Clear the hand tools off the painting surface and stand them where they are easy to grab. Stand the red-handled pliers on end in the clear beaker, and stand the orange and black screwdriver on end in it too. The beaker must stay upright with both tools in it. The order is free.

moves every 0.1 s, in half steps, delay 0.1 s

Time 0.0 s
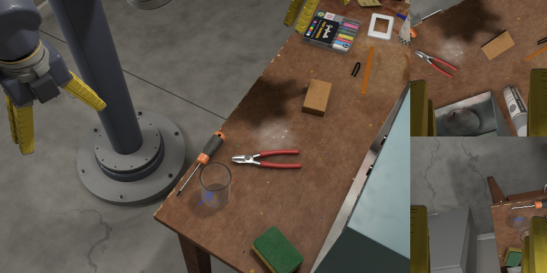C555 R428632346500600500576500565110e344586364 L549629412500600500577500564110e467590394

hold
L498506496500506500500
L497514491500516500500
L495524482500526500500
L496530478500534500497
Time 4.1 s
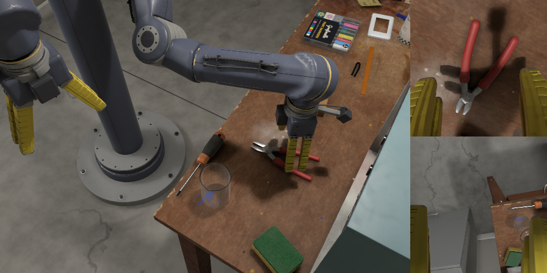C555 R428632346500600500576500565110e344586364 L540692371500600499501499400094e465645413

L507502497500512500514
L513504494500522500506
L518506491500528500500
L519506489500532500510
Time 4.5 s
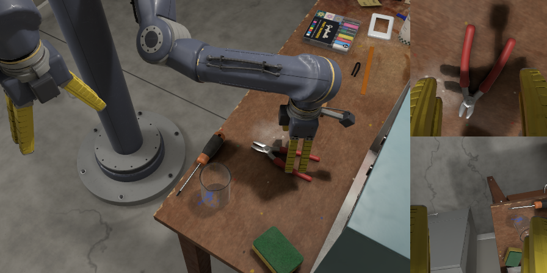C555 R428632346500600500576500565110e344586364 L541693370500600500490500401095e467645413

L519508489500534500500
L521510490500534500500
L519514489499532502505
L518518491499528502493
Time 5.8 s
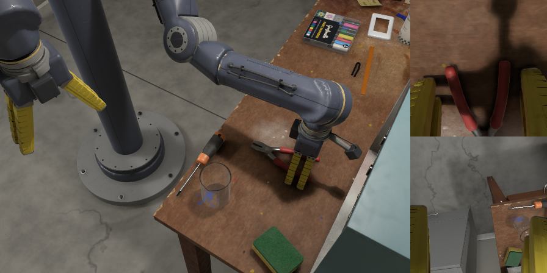C555 R428632346500600500576500565110e344586364 L548706367500600500454500411096e481650420

L500500500500500500460
hold
L500500500500500500460
L498500499500500500460
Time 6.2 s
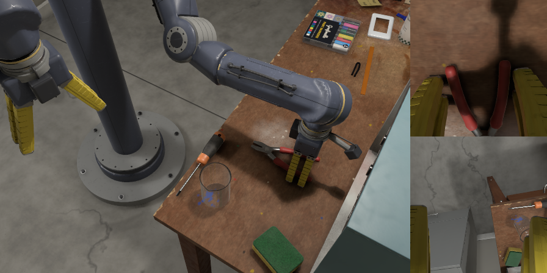C555 R428632346500600500576500565110e344586364 L548706367500600500454500411077e481650420

L498502499500500500465
hold
hold
hold
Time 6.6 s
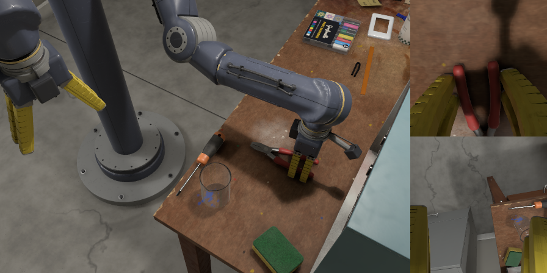C555 R428632346500600500576500565110e344586364 L548705367500600500454500411053e481650420

hold
hold
hold
hold
L497472501498502496500
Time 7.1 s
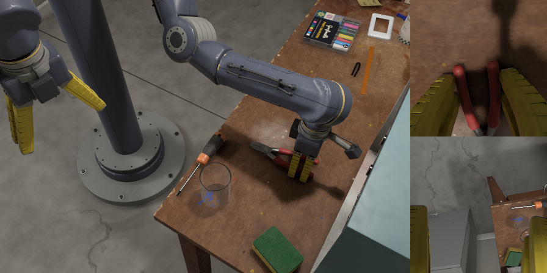C555 R428632346500600500576500565110e344586364 L548705367500600500454500411052e481650420

L494438498494502491500
L491412496492500487500
L491402496493500486500
L488410497493500486500
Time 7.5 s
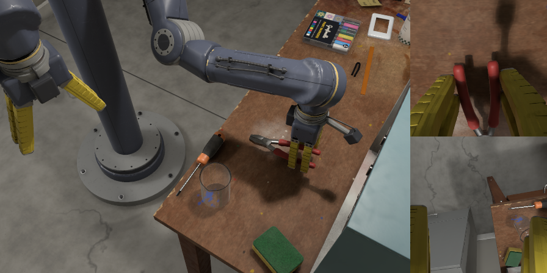C555 R428632346500600500576500565110e344586364 L547691366508600495453499412052e474650418

L486428496493500486500
L491458496497500491500
hold
hold
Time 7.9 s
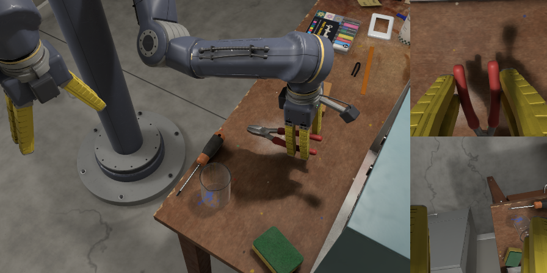C555 R428632346500600500576500565110e344586364 L544679366517598491453500412052e466649415

hold
L486468496494500491500
L471440493489500481500
L459428489486502474500
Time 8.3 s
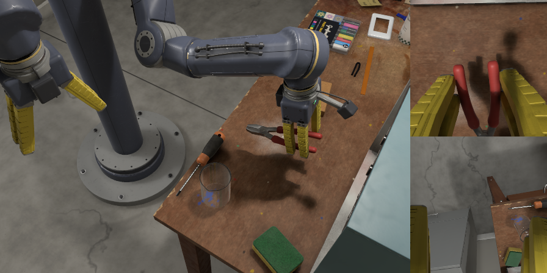C555 R428632346500600500576500565110e344586364 L543674365521597488453499412052e464649415

L453434488484502470500
L448444487483502467500
L445452485483502467500
L445462485482500469500
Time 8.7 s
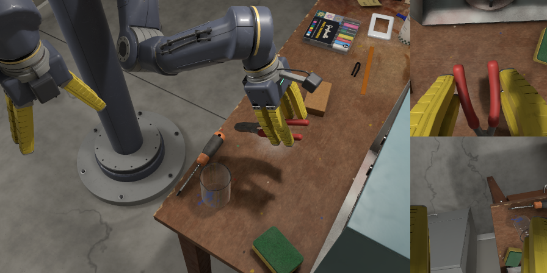C555 R428632346500600500576500565110e344586364 L532660362543587477452501412052e452656419

L442468485482502469500
L442474485481502468500
L441478484481502468500
L441480484482502469500
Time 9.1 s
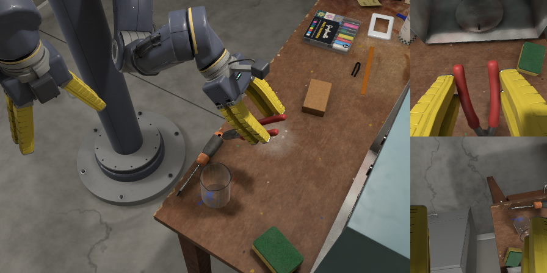C555 R428632346500600500576500565110e344586364 L518653358565567464451501413052e442669433

L440480486482502469500
L440480486481502468500
L438480485481504468500
L439480483481504468500
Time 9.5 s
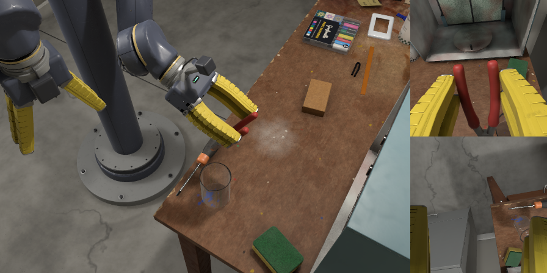C555 R428632346500600500576500565110e344586364 L506649355577547457451501413052e441676442

L441480484481502468500
L446484488483502472500
L455486489487502477500
L467488492490502483500
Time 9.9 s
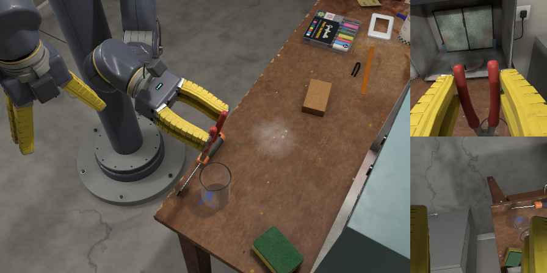C555 R428632346500600500576500565110e344586364 L492645351585520451449502414052e444682451

L477490494492502487500
L488496497496502492500
hold
hold
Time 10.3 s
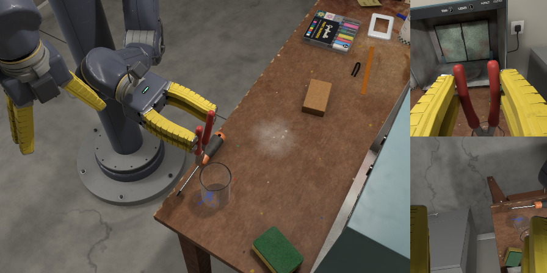C555 R428632346500600500576500565110e344586364 L489644350585513449449502414052e445682453

hold
L523504487
L544510474
L544528474
L528544483
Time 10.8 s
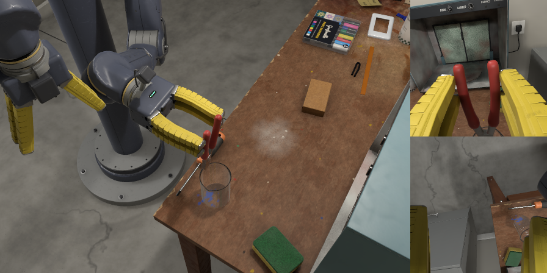C555 R428632346500600500576500565110e344586364 L495645347585513450449502414052e450681451

L514558493
L506562499
L500562500
L500558500
